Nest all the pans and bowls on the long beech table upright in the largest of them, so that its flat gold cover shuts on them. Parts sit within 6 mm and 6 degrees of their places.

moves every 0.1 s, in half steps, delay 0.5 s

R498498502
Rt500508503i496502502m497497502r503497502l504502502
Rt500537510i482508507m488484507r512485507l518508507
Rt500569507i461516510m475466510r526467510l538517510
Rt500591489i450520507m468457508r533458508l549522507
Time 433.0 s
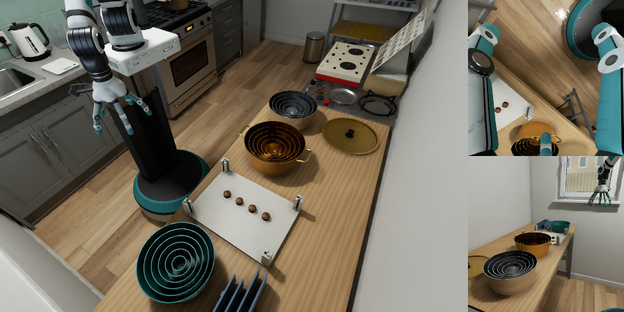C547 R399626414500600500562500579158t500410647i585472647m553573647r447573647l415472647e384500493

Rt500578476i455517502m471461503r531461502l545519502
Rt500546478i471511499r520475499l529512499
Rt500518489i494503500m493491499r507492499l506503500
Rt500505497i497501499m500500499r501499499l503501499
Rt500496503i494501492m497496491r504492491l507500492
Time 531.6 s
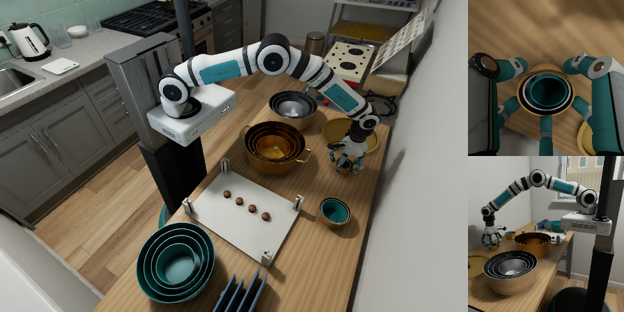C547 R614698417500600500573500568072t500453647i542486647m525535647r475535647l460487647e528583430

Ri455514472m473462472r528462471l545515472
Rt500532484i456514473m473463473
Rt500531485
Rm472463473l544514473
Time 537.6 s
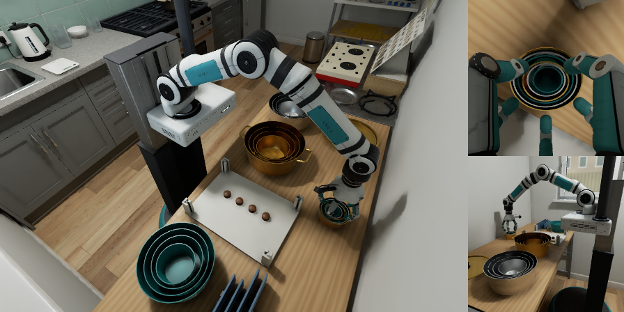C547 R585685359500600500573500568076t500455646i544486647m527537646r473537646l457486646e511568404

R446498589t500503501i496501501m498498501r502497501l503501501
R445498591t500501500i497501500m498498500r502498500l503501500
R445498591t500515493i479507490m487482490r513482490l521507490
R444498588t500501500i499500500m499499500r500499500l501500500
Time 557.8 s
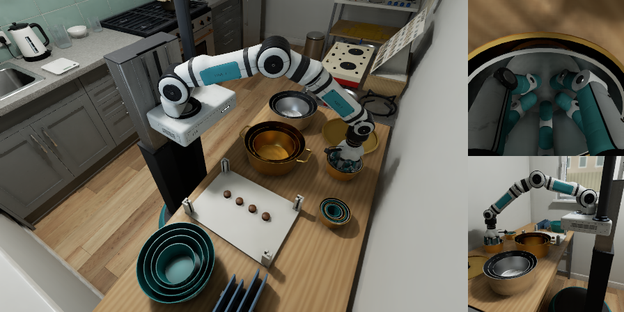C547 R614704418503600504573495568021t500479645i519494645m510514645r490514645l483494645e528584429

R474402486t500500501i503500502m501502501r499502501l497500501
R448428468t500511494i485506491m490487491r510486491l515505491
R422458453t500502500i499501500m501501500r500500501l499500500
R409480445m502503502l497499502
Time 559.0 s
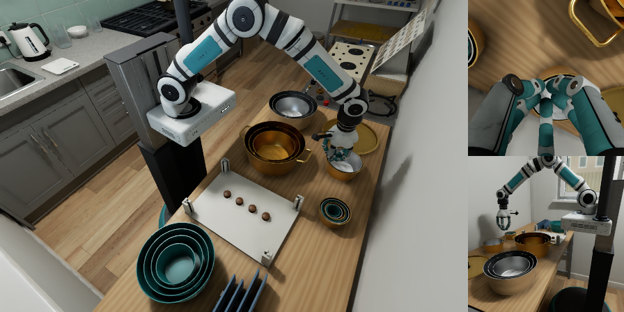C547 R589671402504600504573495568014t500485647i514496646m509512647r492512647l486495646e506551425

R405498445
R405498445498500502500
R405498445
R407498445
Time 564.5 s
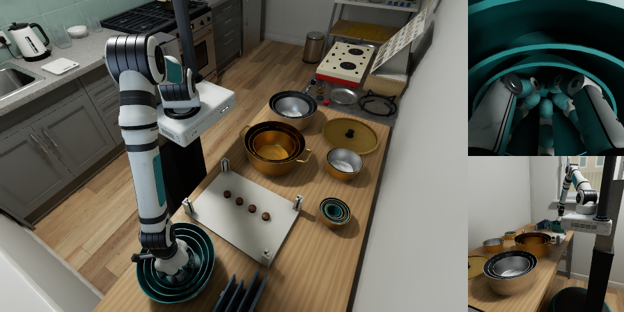C547 R448703315500600500573500568014t500484645i515495645m509512645r491512645l483494646e446558374

R498500502t500476509i511505501m498511500r500512502l490501501
Rt500470512i513506502m497512500r502515503l488502502
hold
R500500502
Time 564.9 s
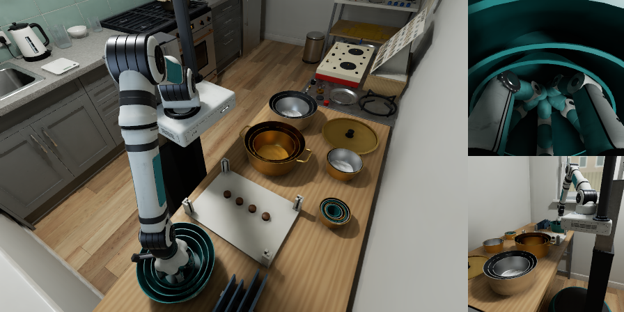C547 R448703315500600500573500568002t500490637i511494641m506506640r493505640l486494643e446558374

hold
R500498502
R500492502
R500484502
R500472502
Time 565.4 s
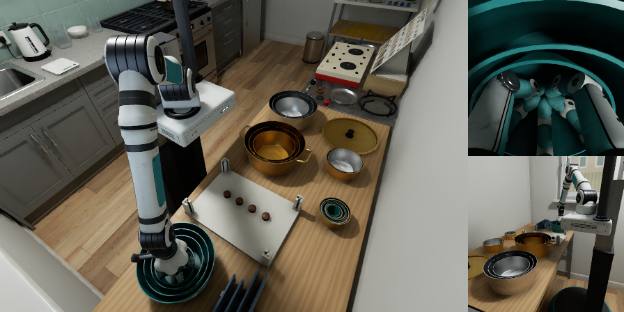C547 R448703314500600500573500568004t500484643i510495641m505505639r494504638l487495641e446558374

R500462502
R500464502
R500472502
R500484502
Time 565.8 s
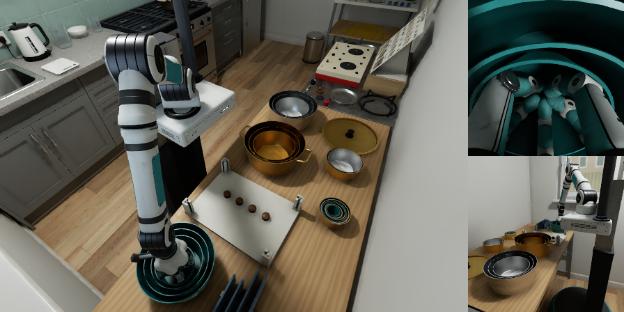C547 R448703314501600500573499568006t500482645i510495640m505505639r494505639l485497642e446557374

hold
hold
hold
R500476502
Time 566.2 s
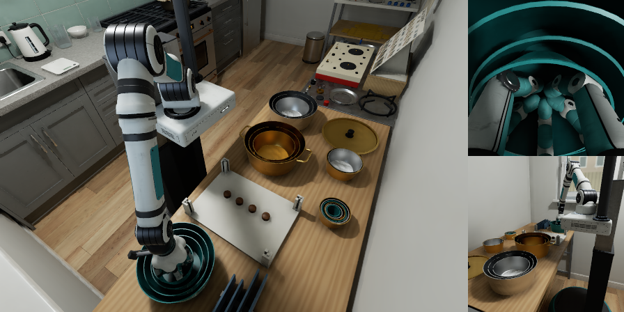C547 R448696314500600500573500568006t500482645i510495640m505505639r494505639l485497642e446553378

R499450504
R503424507
R511412510
R537418524
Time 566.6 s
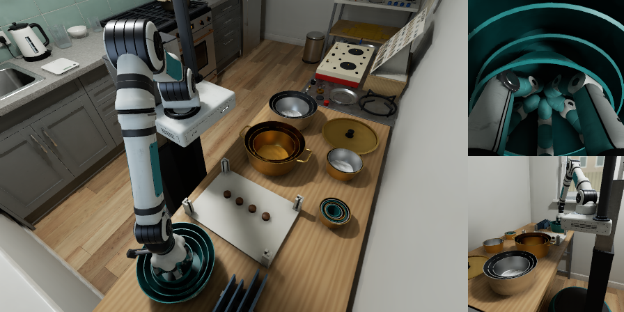C547 R448694314500600500573500568006t500482645i510495640m505505639r494505639l485497642e446552378

R563438540
R581466551
R588488556
R590498557
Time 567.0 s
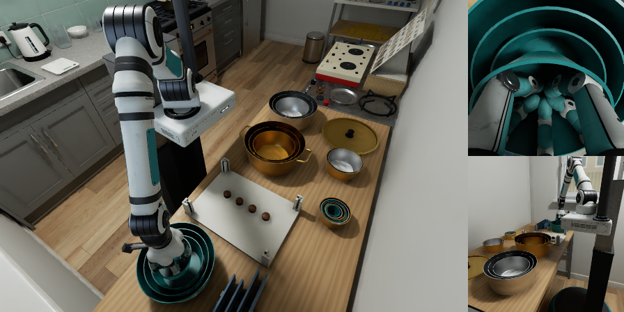C547 R448683315500600500573500568006t500482645i510495640m505505639r494505639l485497642e446547384

R590498557
R590498557
R590498559
R590498557
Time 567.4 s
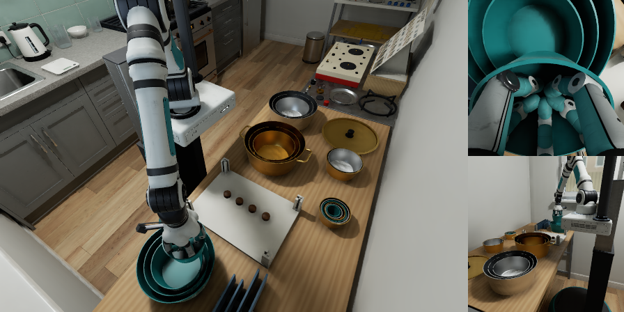C547 R462672324500600500573500568006t500482645i510495640m505505639r494505639l485497642e451539395

R590498557
R590498557
R588498556
R588498556
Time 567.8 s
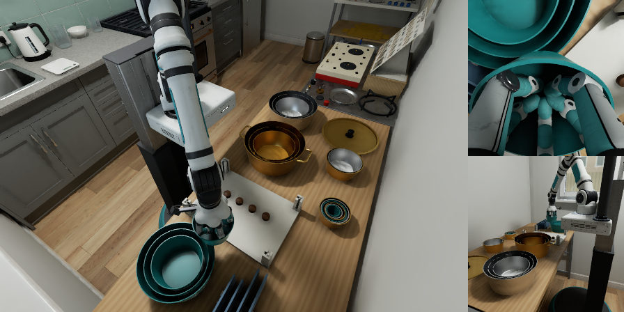C547 R482672336500600499573501568006t500482645i510495640m505505639r494505639l485497642e459536402

R590498557
R590498557
R588498556
R588498556
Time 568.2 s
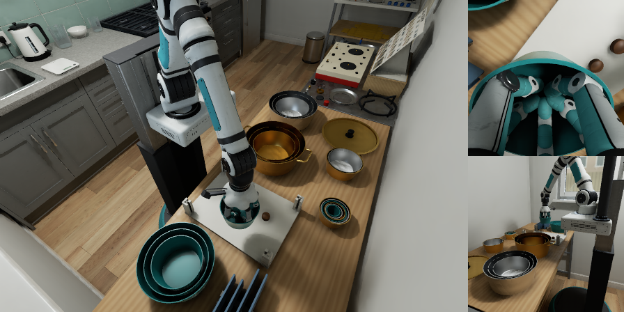C547 R502672348499600499573501568006t500482645i510495640m505505639r494505639l485497642e466534407

R588498556
R591498555
R589498554
R589498554
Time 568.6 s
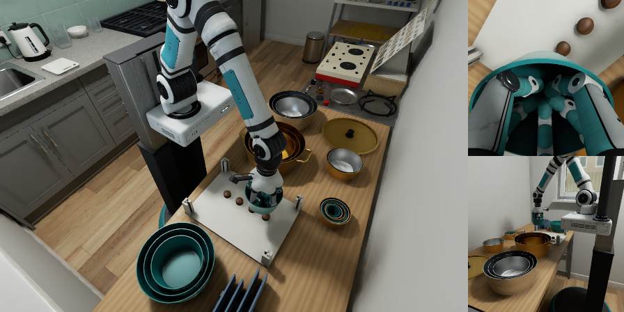C547 R522672360500600499573501568006t500482645i510495640m505505639r494505639l485497642e473535412

R589498554
R589498554
R588498556
R588498556
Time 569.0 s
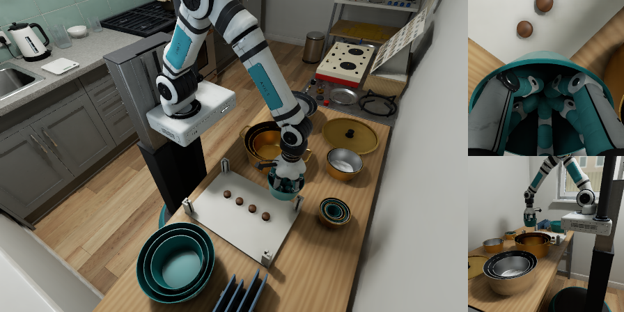C547 R542672373500600499573501568006t500482645i510495640m505505639r494505639l485497642e482537415

R589498554
R589498554
R589498554
R589498554
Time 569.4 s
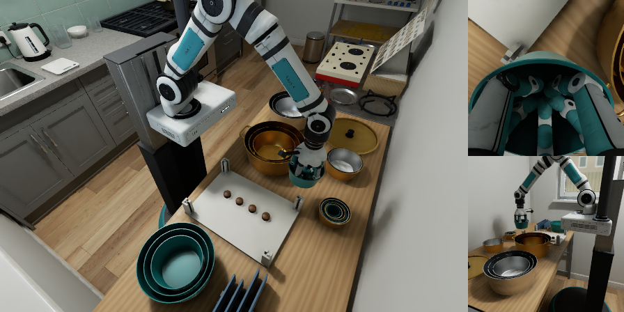C547 R561672385500600499573501568006t500482645i510495640m505505639r494505639l485497642e492541419

R589496554
R588498556
R587502554
R579524549
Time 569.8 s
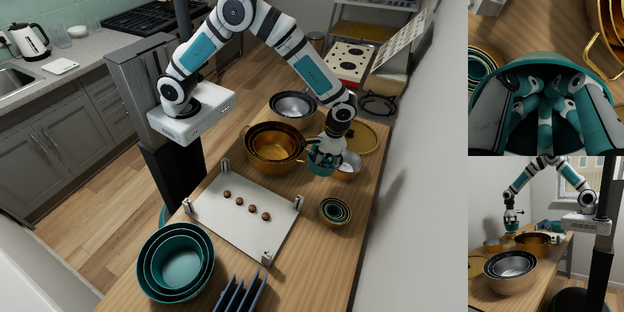C547 R581672397500600499573501568006t500482645i511495640m505505639r494505639l485497642e502548423

R566550541
R538578526
R515592510
R500588502
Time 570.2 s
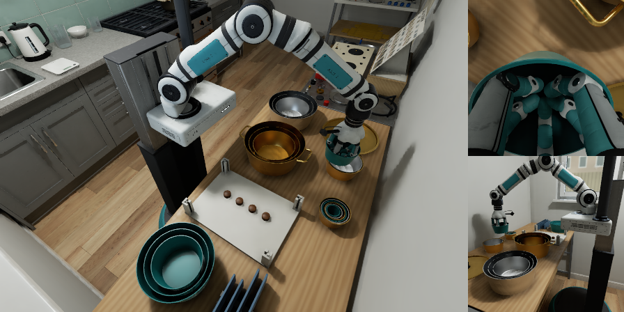C547 R601672410500600499573501568006t500482645i511495640m505505639r494505639l485497642e513557428

R498576500
R498554500
R496536499
R496524499
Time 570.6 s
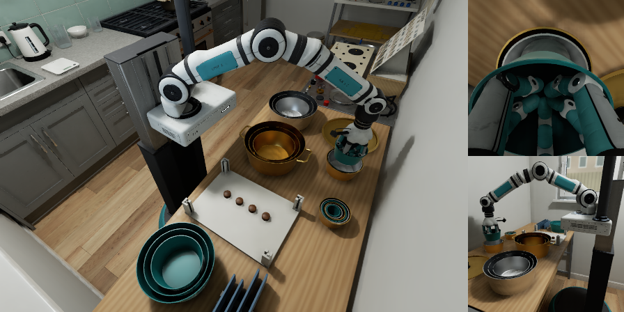C547 R613685417499600499573501568006t500482645i511495640m505505639r494505639l485497642e523573431

R496518499
R496508497
hold
R496502499
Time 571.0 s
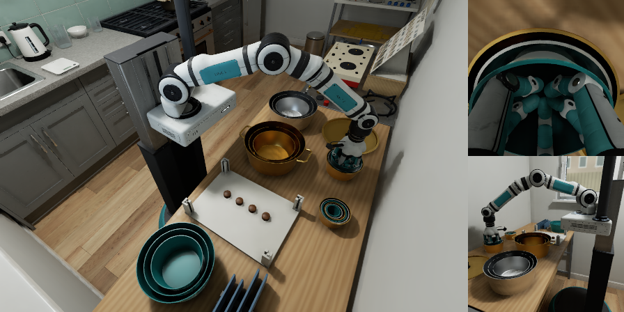C547 R614700418500600500573500568006t500482645i511495640m505505639r494505639l485497642e528583431

hold
Rt500498502i509498506m506509508r494511508l493496505
Rt500502502i506499506m504507508r496508508l496497505
Rm503506506r497506507l500498504
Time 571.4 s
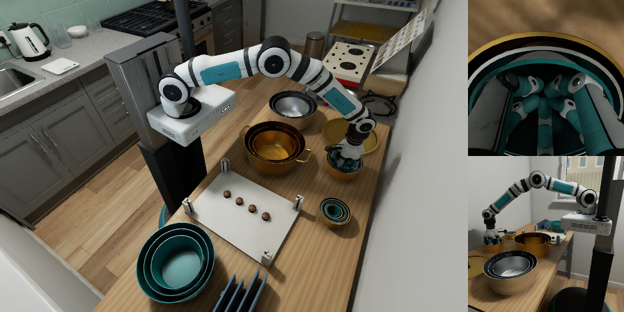C547 R614703417501600500573500568006t500482645i511495640m505505639r494505639l485497642e528585431

Rt500505500i500500502m500502502r500502503
Rt500504500i497501501l504500501
Rl504501500
Rt500506497i493503496m495493496r505493496l508503496
Rt500516490i480507486m487482486r513482486l521507486
Rt500500501i501500501m501500501r500501501l501500501
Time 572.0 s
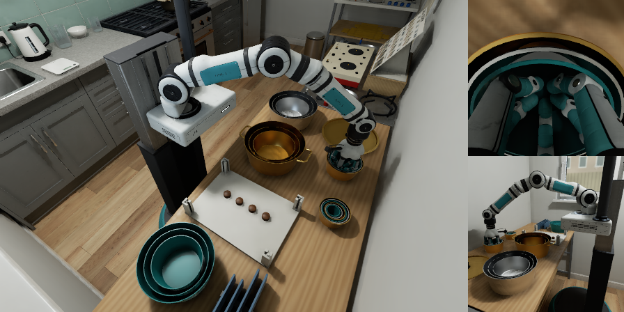C547 R614704417501600500573500568015t500482647i515495646m509511646r491511646l481495646e528585430

R496496499t500497502m502503502
R494496497i503499502r498504502
Rt500499500
hold
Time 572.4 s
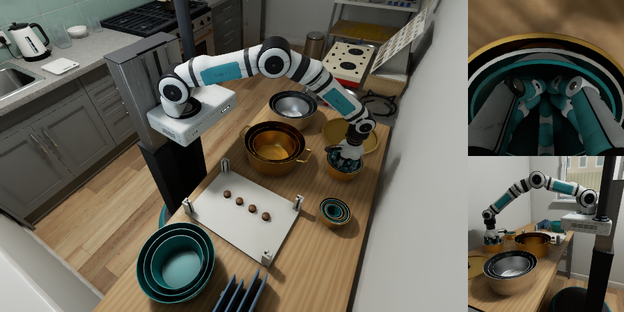C547 R614704417500600500573500568010t500487646i512496646m507510646r493510646l486495646e529585431

hold
R498470500t500497500i503499500m502503500r498503500l497499499
R496440499t500493500i506498500m504506500r496505500l494498499
R493416493t500490500i509497500m506508500r494508500l490497500
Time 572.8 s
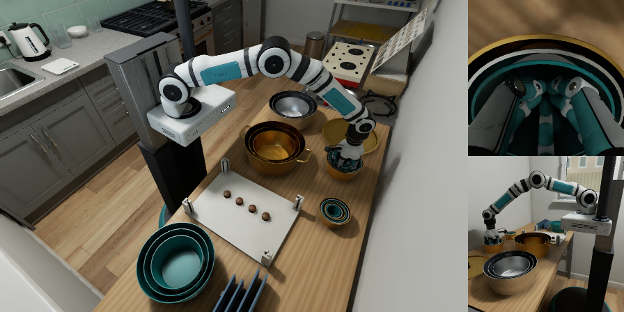C547 R613704417500600500573500568010t500487647i513496647m508511646r492510647l487495647e528585431

R487412482t500489500i511496500m507509500r493509500l489497500
R479426456t500489500i512496500m507510500r493510500l488497500
R466450432t500489500i512496500m507510500r493510500l488497500
R458474417t500489500i512496500m507510500r493510500l488496500
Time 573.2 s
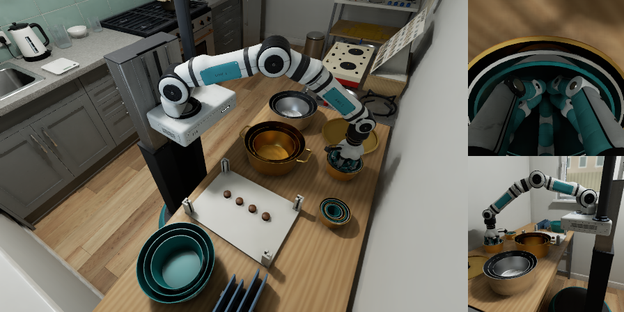C547 R613702417500600500573500568012t500486647i513496646m508511646r492511646l487495647e528584431

R455490412t500488500i512496501m507510501r493510501l488496501
R453498410t500488500i512496500m507510500r493510500l488496500
R453496410t500488500i511496500m507510500r493510500l489496500
R453498410t500489500i511496500m507510500r493510500l489496500
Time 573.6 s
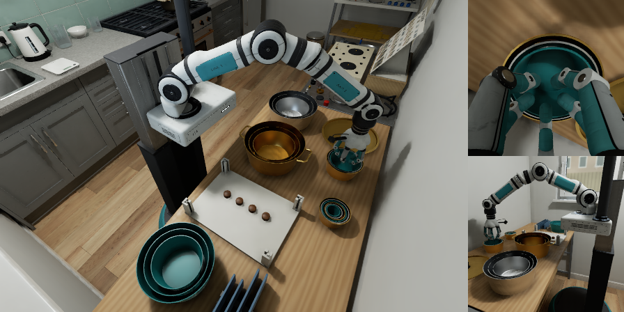C547 R611685412501600499573500568035t500474647i524492646m515520646r485520646l476492646e523572429

R453498410t500489500i511496500m507510500r493510500l489496500
R453498410t500489500i512497500m507510500r493510500l488496500
R455498412t500489500i512497500m507510500r493510500l488496500
R460498421t500489500i512496500m507510500r493510500l488496500
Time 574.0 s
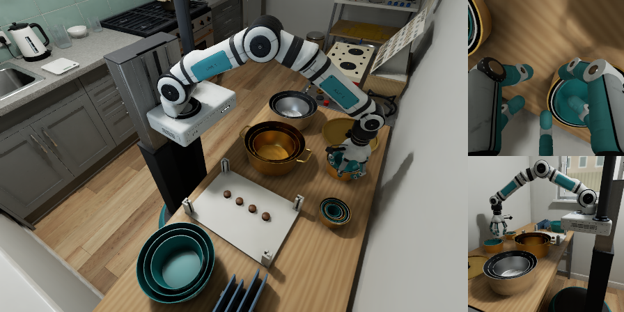C547 R602682394501600500573500568063t500459647i538488647m523532647r477532647l462488647e518567420

R466500434t500489500i511496500m507510500r493510500l489496500
R477510456
R487518478m503504500r497504500
R493514491l498500500
